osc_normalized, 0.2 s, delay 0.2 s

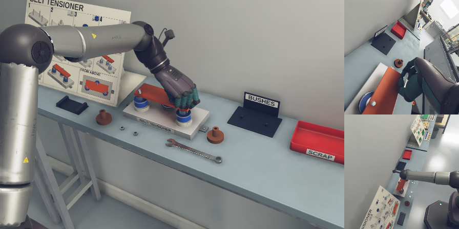R 619 -72 959, 0 0 -100, -1 -100 0, 2, tips 18 34 105, 18 58 108, 7 45 63, -10 42 56, -22 42 51. Base. Camera -100 -523 1641, 64 43 -64, 52 -85 -6

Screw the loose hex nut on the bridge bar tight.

[-0.002, -0.004, 0.001, -0.005, 0.011, -0.007, 1.00, 0.000, 0.000, 0.000, 0.000, 0.000, 0.000, 0.000, 0.000, 0.000, 0.000, 0.000, 0.000, 0.000, 0.000, 0.000, 0.000, 0.000, 0.000]
